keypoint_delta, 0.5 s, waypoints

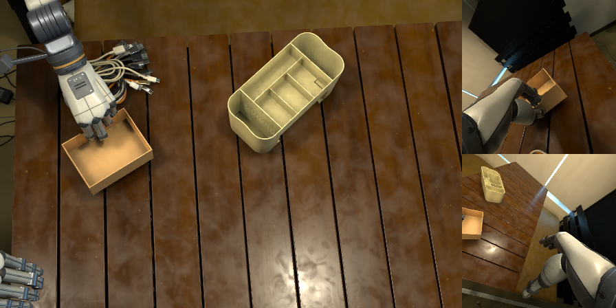R -304 963 151, 0 100 0, 100 0 -5, 96, tips 15 -12 123, 21 106 124, 4 106 125, -13 107 122, -28 104 102. L -224 1209 454, 11 97 -20, -47 23 86, 0, tips 15 -39 124, 23 -53 125, 5 -51 125, -10 -41 57, -22 -41 51. Camera 1266, 2 95 32, 100 -2 0

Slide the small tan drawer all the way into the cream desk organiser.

R500500500501500501501500500 L498502480506501504514501510t501488496i499506497m500507496r500498499l501500500
